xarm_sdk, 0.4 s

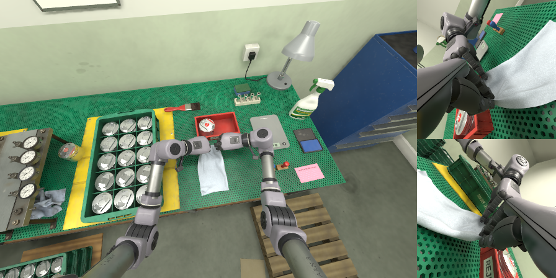R 524 -8 72, 18 50 -85, -32 84 44, 0, tips 14 38 126, 21 49 125, 5 48 126, -12 43 56, -28 40 51. L 503 62 74, 35 -4 -93, -25 96 -13, 0, tips 14 -36 125, 21 -49 125, 5 -48 126, -12 -43 55, -28 -40 51. Base. Head 6 63. Camera 222 7 766, 44 5 -89, 11 -99 0
right.set_servo_cartesian([524.4, -8.2, 72.0, 152.8, 18.0, -168.6])
right.set_gripper_position(0)
right.move_thumb(14.0, 38.4, 126.0)
right.move_index(20.6, 49.4, 125.3)
right.move_middle(5.0, 48.1, 126.0)
right.move_ring(-11.8, 43.3, 55.6)
right.move_little(-27.7, 40.2, 50.8)
left.set_servo_cartesian([503.1, 61.7, 73.9, -171.8, 19.3, -162.6])
left.set_gripper_position(0)
left.move_thumb(14.3, -36.3, 125.3)
left.move_index(20.6, -49.2, 125.3)
left.move_middle(5.0, -47.9, 126.0)
left.move_ring(-11.8, -42.7, 55.3)
left.move_little(-27.7, -40.0, 50.8)
base.move(0.0, 0.0, 0.0)
head.move(6.5, 63.5)

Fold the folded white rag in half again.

right.set_servo_cartesian([521.7, -9.5, 77.2, 153.1, 24.9, -168.3])
right.move_thumb(21.1, 83.4, 101.4)
right.move_index(18.7, 27.6, 114.6)
right.move_middle(5.0, 27.6, 113.1)
right.move_ring(-11.6, 43.4, 55.6)
right.move_little(-27.5, 39.9, 51.3)
left.set_servo_cartesian([500.7, 60.5, 78.2, -171.2, 26.8, -162.4])
left.move_thumb(20.7, -78.3, 101.7)
left.move_index(18.6, -28.0, 114.5)
left.move_middle(5.0, -27.6, 112.3)
left.move_ring(-11.5, -41.9, 55.9)
left.move_little(-27.5, -40.1, 50.7)
base.move(0.1, 0.1, 0.0)
